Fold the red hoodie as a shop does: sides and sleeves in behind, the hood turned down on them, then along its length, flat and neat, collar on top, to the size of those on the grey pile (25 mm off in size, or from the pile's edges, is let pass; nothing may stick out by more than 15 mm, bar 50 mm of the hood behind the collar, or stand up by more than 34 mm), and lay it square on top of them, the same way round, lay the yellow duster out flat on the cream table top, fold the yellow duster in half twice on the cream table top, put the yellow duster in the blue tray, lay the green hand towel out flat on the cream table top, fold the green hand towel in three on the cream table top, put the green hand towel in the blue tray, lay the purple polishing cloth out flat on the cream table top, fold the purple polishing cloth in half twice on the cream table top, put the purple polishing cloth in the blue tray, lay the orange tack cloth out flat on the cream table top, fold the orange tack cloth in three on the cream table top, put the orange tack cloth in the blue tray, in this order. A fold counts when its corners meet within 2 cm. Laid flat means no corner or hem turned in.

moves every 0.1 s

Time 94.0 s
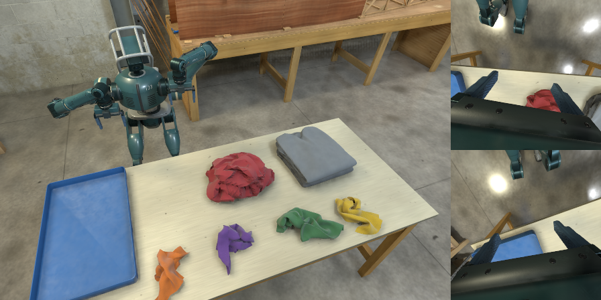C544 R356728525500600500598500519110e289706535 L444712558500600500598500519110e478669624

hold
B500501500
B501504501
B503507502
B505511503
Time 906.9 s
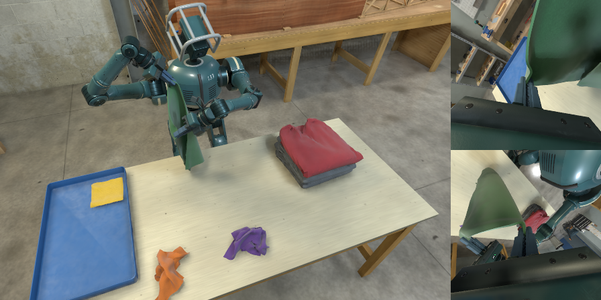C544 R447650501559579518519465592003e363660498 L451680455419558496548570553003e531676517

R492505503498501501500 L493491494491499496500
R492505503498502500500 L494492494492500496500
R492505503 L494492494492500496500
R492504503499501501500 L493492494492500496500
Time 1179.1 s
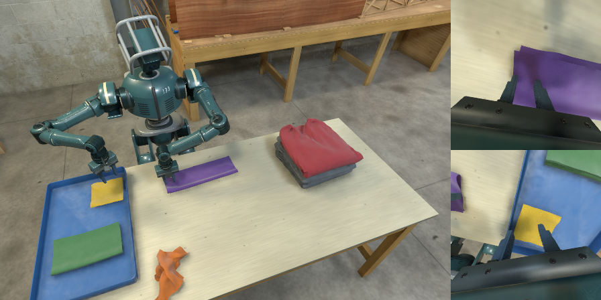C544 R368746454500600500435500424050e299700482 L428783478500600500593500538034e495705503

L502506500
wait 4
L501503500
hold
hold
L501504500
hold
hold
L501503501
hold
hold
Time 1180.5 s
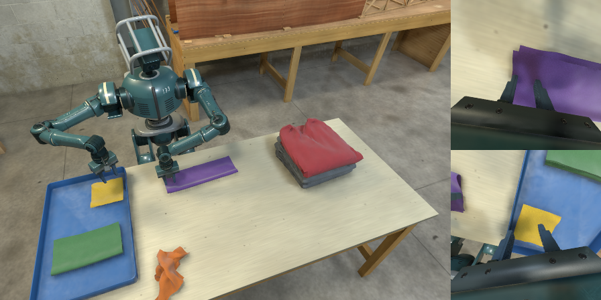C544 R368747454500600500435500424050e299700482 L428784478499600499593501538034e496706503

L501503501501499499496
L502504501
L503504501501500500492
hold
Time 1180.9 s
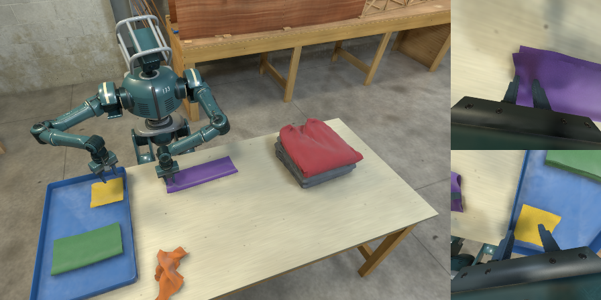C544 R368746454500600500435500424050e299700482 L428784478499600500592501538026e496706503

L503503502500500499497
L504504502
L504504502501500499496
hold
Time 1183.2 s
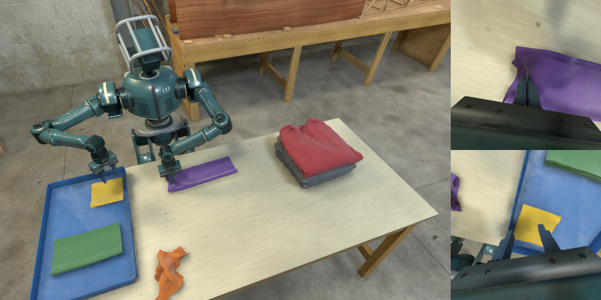C544 R368746454500600500435500424050e299700482 L431784479500600500592501538002e498705505

L503491501
L502486501
L501486500500501500500
L501492500
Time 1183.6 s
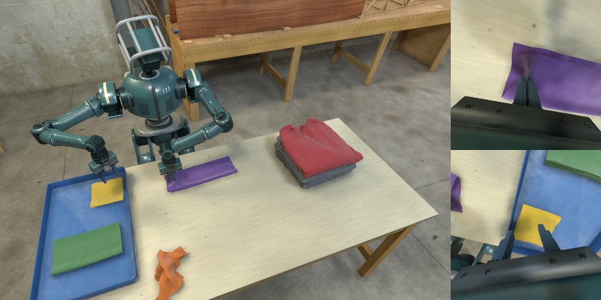C544 R368746454500600500435500424050e299700482 L432779479500600500593500538002e499703505

hold
L500500500
hold
hold
L499503500
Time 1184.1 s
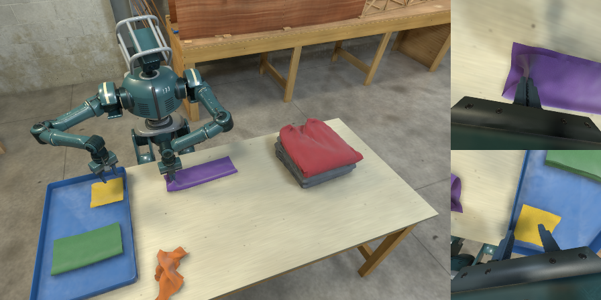C544 R368746454500600500435500424050e299700482 L432779479500600500593500538002e500702505

L497507500
L497508499
L497507499499500500516
L497504499
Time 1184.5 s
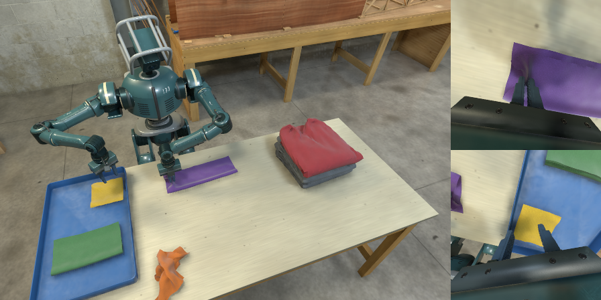C544 R368746454500600500435500424050e299700482 L431782479500600500593500538012e498704504

L497501498500500499500
L496500498501499498500
L496500499501500498522
L496500499
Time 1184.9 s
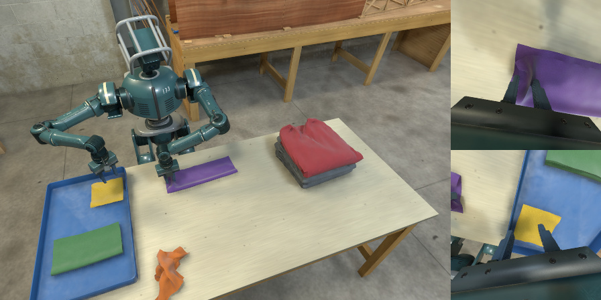C544 R368747454500600500435500424050e299700482 L429782478503600501593497538032e495704503

L497500498
L497500498
L496499499
L496499499
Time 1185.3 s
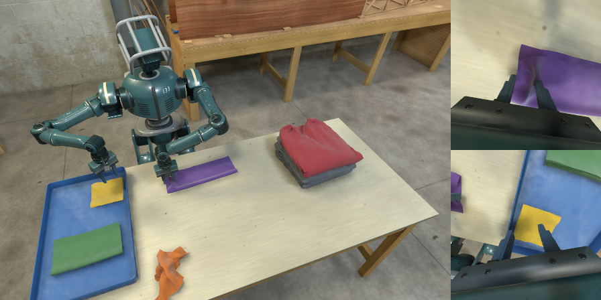C544 R368746454500600500435500424050e299700482 L428782478503600501593497538040e494704502

L497500498500499500523
L497500498
L497500499500500500500
L497500499
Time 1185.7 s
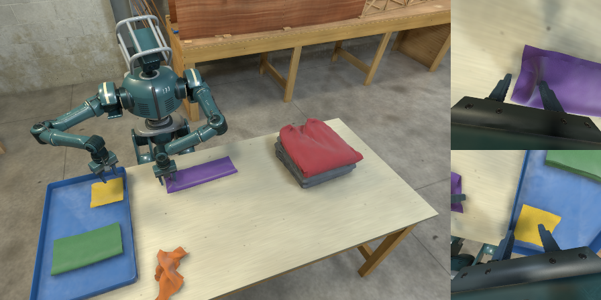C544 R368746454500600500435500424050e299700482 L427782477503600501592497538062e492705502

L497499499
L496499499
L497499498
L498500499
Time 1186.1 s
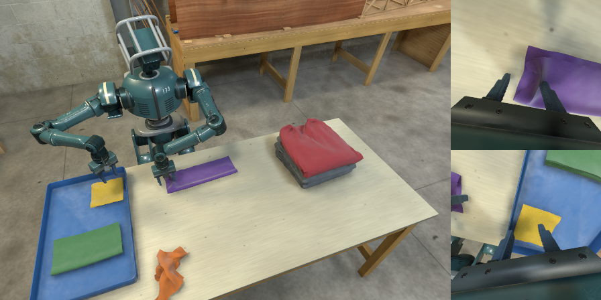C544 R368747454500600500435500424050e299700482 L425782476503600501592497538063e491705501

hold
hold
hold
L502500501500500500473
L504500502500500501500
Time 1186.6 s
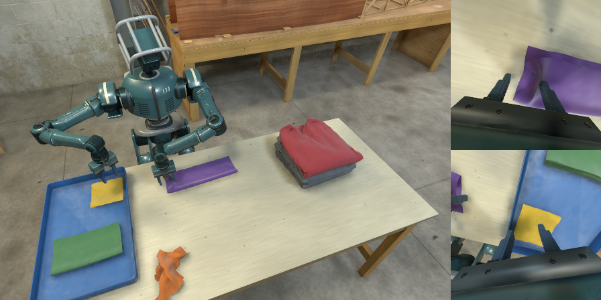C544 R368747454500600500435500424050e299700482 L425782477503600501592497538057e491705501

L505500502
L505500502499501502500
L504500502
L505500502500500501472
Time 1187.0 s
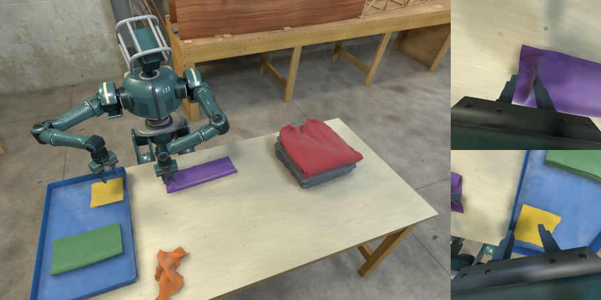C544 R368746454500600500435500424050e299700482 L428782478500600500593500538032e495705503

L504500502
L504500502
L504500501
L504500500
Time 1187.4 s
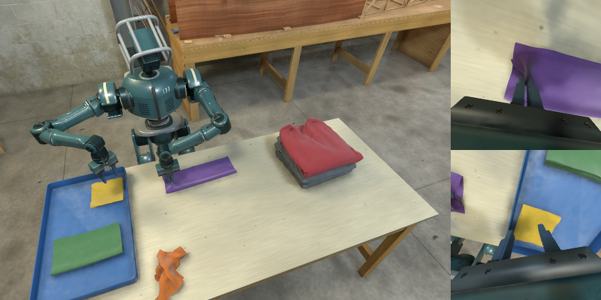C544 R368747454500600500435500424050e299700482 L429782478500600500593500538007e497704504

L504500501500500500497
L504500501
L504500501500500500505
L503501502
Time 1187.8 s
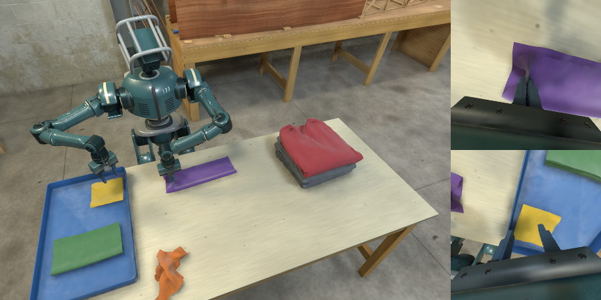C544 R368747454500600500435500424050e299700482 L431782479500600500593500538006e498704504

hold
L500500500
L500500500500500500495
hold
L501500500
